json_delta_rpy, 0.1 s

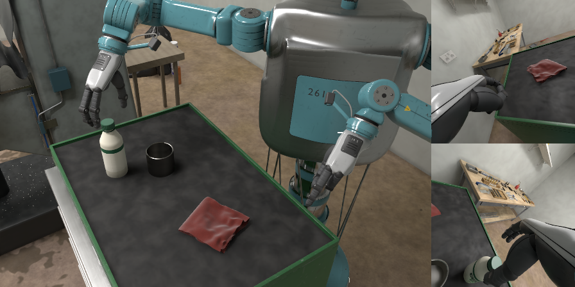R 372 -514 197, 0 0 -100, 96 -29 0, 80, tips 15 -1 124, 21 94 125, 4 95 125. L 404 -14 100, -4 -25 -97, -98 18 0, 0, tips 33 -78 95, 29 -110 121, 5 -40 64. Camera 1059 -100 687, -78 -18 -61, -23 97 0

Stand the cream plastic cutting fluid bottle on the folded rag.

{"right": {"position": {"x": -2.7, "y": -4.8, "z": -1.2}, "rotation": {"roll": 0.1, "pitch": -0.1, "yaw": -1.8}}}
